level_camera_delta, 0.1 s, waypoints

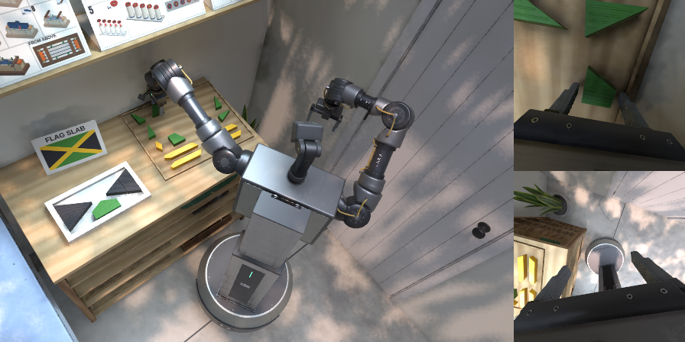R 517 1300 1095, 0 100 0, 93 0 -36, 110. L -223 1537 1277, 0 100 0, -56 0 83, 72. Base. Camera 1574, 15 84 53, 98 -17 0

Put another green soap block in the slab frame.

R499499500 L500500499501499500492 B500500500
